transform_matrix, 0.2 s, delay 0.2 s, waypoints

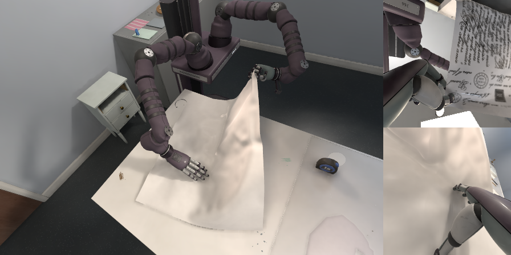R 334 -765 894, -3 -2 -100, 98 18 -3, 114, tips 11 -44 125, 26 152 117, 5 169 118, -17 156 116, -36 128 105. L 462 -301 1140, -12 -83 55, 98 -2 19, 0, tips 14 -35 140, 16 -43 142, 7 -38 65, -9 -36 58, -23 -35 52. Camera 664 -994 1754, -40 42 -81, 83 54 -13
right matrix: -0.176 0.984 -0.030 0.334 0.984 0.175 -0.017 -0.765 -0.011 -0.032 -0.999 0.894; gripper: 0.114; thumb: 0.011 -0.044 0.125; index: 0.026 0.152 0.117; middle: 0.005 0.169 0.118; ring: -0.017 0.156 0.116; little: -0.036 0.128 0.105
left matrix: 0.143 0.982 -0.121 0.462 -0.561 -0.021 -0.828 -0.301 -0.816 0.186 0.548 1.140; gripper: 0.000; thumb: 0.014 -0.035 0.140; index: 0.016 -0.043 0.142; middle: 0.007 -0.038 0.065; ring: -0.009 -0.036 0.058; little: -0.023 -0.035 0.052

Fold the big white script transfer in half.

right matrix: -0.095 0.995 -0.015 0.338 0.995 0.095 -0.005 -0.759 -0.004 -0.016 -1.000 0.889; thumb: 0.006 -0.037 0.129; index: 0.026 0.153 0.116; middle: 0.004 0.168 0.119; ring: -0.018 0.156 0.116; little: -0.036 0.127 0.106
left matrix: 0.164 0.977 -0.135 0.464 -0.563 -0.020 -0.826 -0.303 -0.810 0.211 0.547 1.139; thumb: 0.016 -0.045 0.136; index: 0.017 -0.033 0.136; little: -0.023 -0.035 0.053
